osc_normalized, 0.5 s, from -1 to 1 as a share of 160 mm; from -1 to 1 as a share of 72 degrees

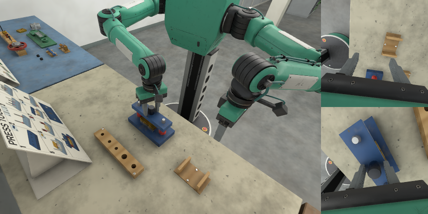R 599 132 111, 0 0 -100, 90 -43 0, 43. L 590 420 212, 0 0 -100, 100 -10 0, 72. Camera 997 453 631, -59 -41 -70, -61 79 6

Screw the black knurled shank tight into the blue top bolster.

[0.000, 0.001, 0.002, 0.004, -0.002, 0.375, 0.22, 0.000, 0.000, 0.000, 0.000, 0.000, 0.000, -0.31]
